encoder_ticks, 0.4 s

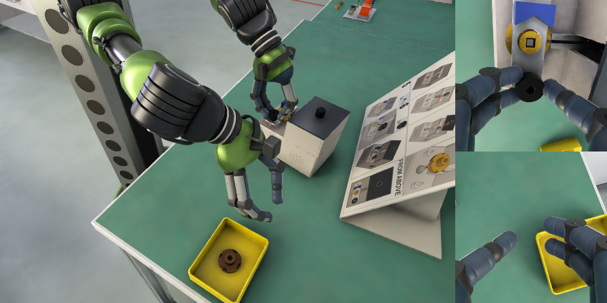R joints 42 -5 98 48 -75 57, 487 -462 131, 52 -31 -80, -48 -88 3, 24, tips 0 -21 145, 12 20 146, -12 20 146. L joints -52 14 78 -26 -46 -146, 465 -204 117, 17 -9 -98, 86 -47 19, 18, tips 0 18 145, 12 -16 145, -12 -16 145. Torso joints 816. Base. Camera 479 -709 522, -16 65 -74, 97 24 0
2530,1988,3167,2595,1199,2691,24,0,-21,145,12,20,146,-12,20,146,1452,2203,2933,1756,1525,383,18,0,18,145,12,-16,145,-12,-16,145,816,0,0,2048

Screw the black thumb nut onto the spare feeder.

2530,1988,3167,2595,1199,2691,24,0,-21,145,12,20,147,-12,19,146,1433,2220,2911,1642,1451,592,15,0,17,145,12,-16,145,-12,-16,145,816,0,0,2048
